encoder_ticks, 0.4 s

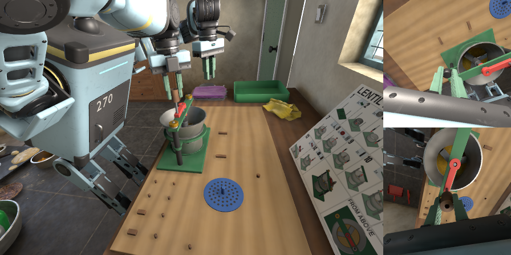R joints 150 25 -104 114 -61 80 143, 386 -67 1079, 1 -1 -100, 87 50 0, 24. L joints 128 27 -83 98 -76 101 -147, 477 99 1089, 0 0 -100, -64 -77 0, 17. Torso joints 424. Base. Camera 555 -554 1265, -21 83 -52, 98 20 -9
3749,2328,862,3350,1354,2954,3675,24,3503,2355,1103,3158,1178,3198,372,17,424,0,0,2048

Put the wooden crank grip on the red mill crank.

3718,2324,836,3375,1309,2916,3697,0,3503,2355,1103,3158,1178,3198,372,0,424,0,0,2048
